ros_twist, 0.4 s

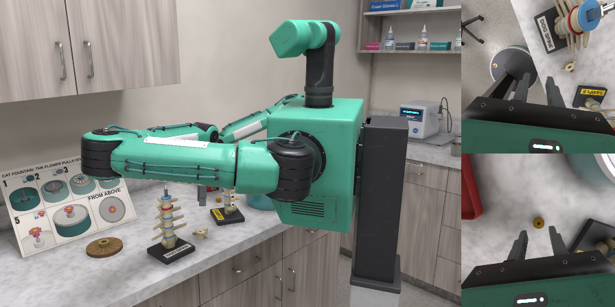R 534 -399 64, 0 0 -100, -92 39 0, 40. L 403 15 197, 6 5 -100, 56 -83 -1, 30. Base. Camera -117 1036 679, 36 -89 -28, -93 -37 -3

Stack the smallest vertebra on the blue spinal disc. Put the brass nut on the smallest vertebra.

right_twist: {linear: {x: -0.005, y: -0.003, z: -0.010}, angular: {x: 0.00, y: 0.00, z: 0.00}}
right_gripper: {position: 0.040}
left_twist: {linear: {x: 0.000, y: -0.008, z: -0.001}, angular: {x: 0.00, y: -0.02, z: 0.03}}
left_gripper: {position: 0.030}
cmd_vel: {linear: {x: 0.000, y: 0.000}, angular: {z: 0.000}}
